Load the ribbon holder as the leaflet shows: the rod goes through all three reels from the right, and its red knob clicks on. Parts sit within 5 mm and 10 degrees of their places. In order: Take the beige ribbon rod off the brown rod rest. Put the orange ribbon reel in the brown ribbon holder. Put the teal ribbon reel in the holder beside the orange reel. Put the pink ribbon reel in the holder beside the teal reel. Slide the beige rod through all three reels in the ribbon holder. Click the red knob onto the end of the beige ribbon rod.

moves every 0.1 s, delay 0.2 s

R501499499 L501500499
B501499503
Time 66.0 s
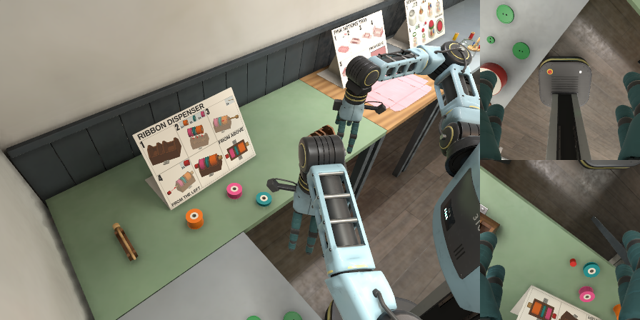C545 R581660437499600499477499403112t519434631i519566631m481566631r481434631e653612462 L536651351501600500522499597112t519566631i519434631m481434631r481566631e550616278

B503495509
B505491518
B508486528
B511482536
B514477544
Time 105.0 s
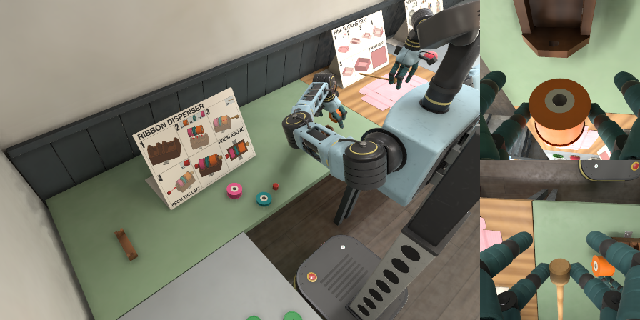C545 R650657509499600500424500435048t519467631i519532631m481516634r481483634e720616486 L598703516540589520440509580099t519558631i519442631m481466634r481534634e544653435

L479493469493500520500
L493500470494502517500
L501505476495503512500
L503508485497503507500
L502508492
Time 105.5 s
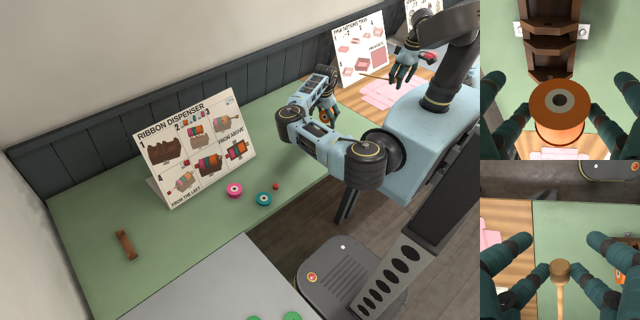C545 R649656509499600500424500435048t519467631i519532631m481516634r481483634e720616486 L586698507518597513436501577099t519558631i519442631m481466634r481534634e538646433

hold
hold
hold
hold
L500501498
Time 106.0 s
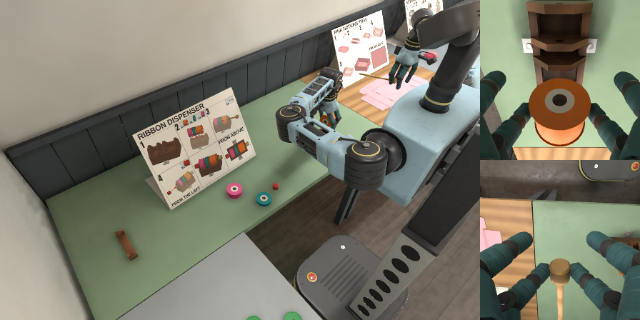C545 R649656509499600500424500435048t519467631i519532631m481516634r481483634e720616486 L587701503512599510438499579099t519558631i519442631m481466634r481534634e538646433

L499502498
L499504498
L500505498
L501506498500500499500
L501506499
L501506499
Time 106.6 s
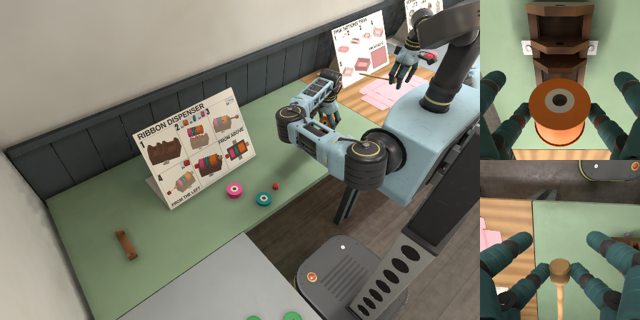C545 R649656509499600500424500435048t519467631i519532631m481516634r481483634e720616486 L587703503512599510438499579099t519558631i519442631m481466634r481534634e538647433

L502505500
hold
hold
L500500499
hold
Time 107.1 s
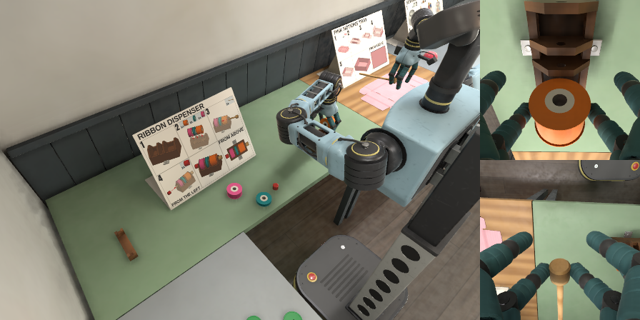C545 R649656509499600500424500435048t519467631i519532631m481516634r481483634e720616486 L587705503513599510438500579099t519558631i519442631m481466634r481534634e539648433

hold
L500500499501500500500
hold
L499501499502500498500
L499502499503500497500
L498504498505500494500
L497506497506500492500
L496508496507500492500
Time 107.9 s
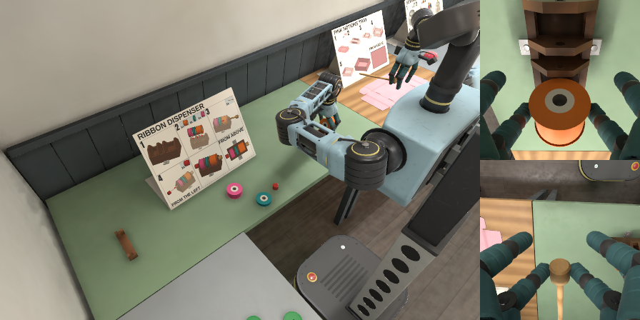C545 R650656509499600500424500435048t519467631i519532631m481516634r481483634e720616486 L587706504515598512438500579099t519558631i519442631m481466634r481534634e538649433

L496510496506500492500
L497513496505500493500
L498515497504500495500
L499516497
L500515498
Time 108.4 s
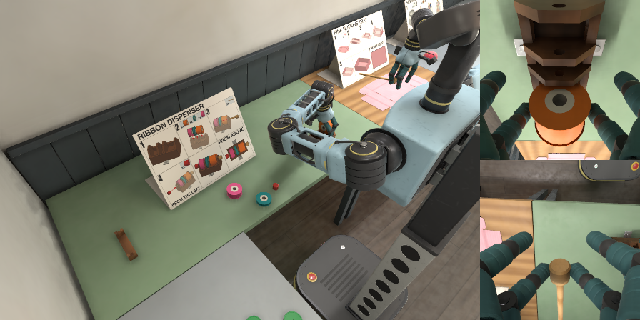C545 R649656509499600500424500435048t519467631i519532631m481516634r481483634e720616486 L586709503525595520438500579099t519558631i519442631m481466634r481534634e532654427

L500512498
L500508498
L500504499
hold
L500500499
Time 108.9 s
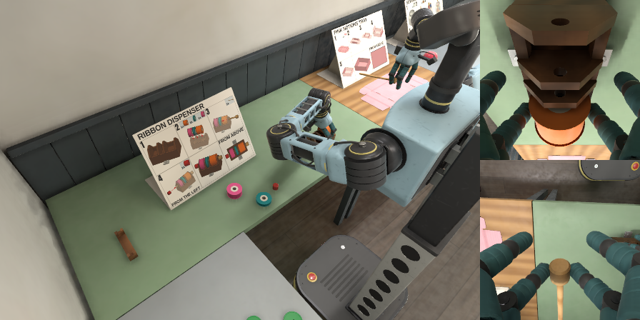C545 R649656509499600500424500435048t519467631i519532631m481516634r481483634e720616486 L586715503527594522438499579099t519558631i519442631m481466634r481534634e532657425

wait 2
Lm500507499r500493499
L500499499m500501500r500501500
L500494499t500502500i500498500m500498500r500502500
L500488499t500505500i500495500m500496500r500504500
L499477498t500507500i500492500m500486498r500513498
L497470496i500495500m500479497r500521497
L492469489498501503500t500499500i500501500m500480497r500520497
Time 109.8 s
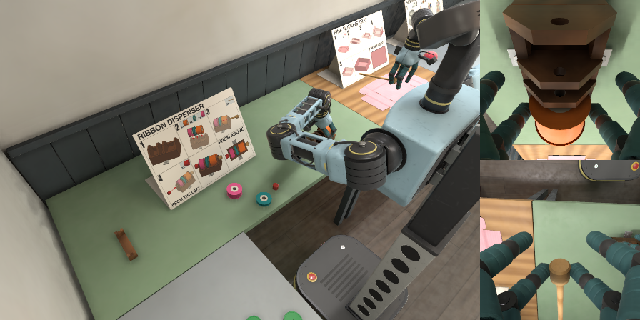C545 R649656509499600500424500435048t519467631i519532631m481516634r481483634e720616486 L586714503527594522438499579103t519560631i519440631m481463634r481537634e532656425

L485472481495502506500t500495500i500506500m500488498r500512498
L475481469492503511500t500493500i500507500m500496499r500504499
L467490459489504515500
L460498450486505519500i500502500
L457502446485505520500
